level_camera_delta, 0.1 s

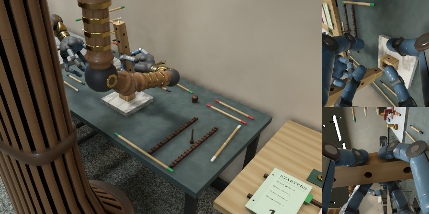R -165 642 1349, -75 2 66, -48 67 -57, 43, tips 0 -30 176, 29 -9 175, -2 32 176, -29 13 174. L -364 672 1310, 57 64 -51, -81 54 -22, 60, tips 0 40 179, 40 0 179, 0 -39 179, -40 0 179. Camera 1657, 0 56 83, 100 -1 0

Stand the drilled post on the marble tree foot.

R493500500498500505485t497525485i470529479m521466477r528466481 L500500500500500500501t500500500i501500500m500500500r500500500
